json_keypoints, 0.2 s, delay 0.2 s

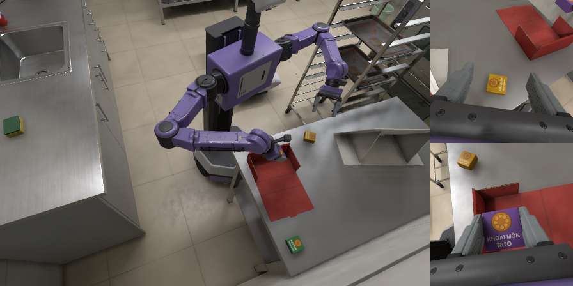R 476 -147 967, 23 63 -74, 94 -35 -1, 56. L 446 195 971, 49 -66 -57, -81 -59 0, 84. Base. Camera 660 -674 1802, -40 34 -85, 60 80 3
{"right": {"points": [448.6, -222.2, 1055.9, 440.8, -133.2, 967.4, 511.5, -160.0, 966.5]}, "left": {"points": [387.5, 274.0, 1039.4, 403.9, 163.9, 970.6, 488.0, 225.5, 971.0]}, "base": [0.0, 0.0, 0.000]}

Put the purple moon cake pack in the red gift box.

{"right": {"points": [454.1, -203.6, 949.9, 449.4, -115.2, 861.2, 516.2, -141.4, 860.6]}, "left": {"points": [398.8, 256.5, 959.4, 414.0, 146.2, 890.6, 498.7, 207.1, 890.9]}}
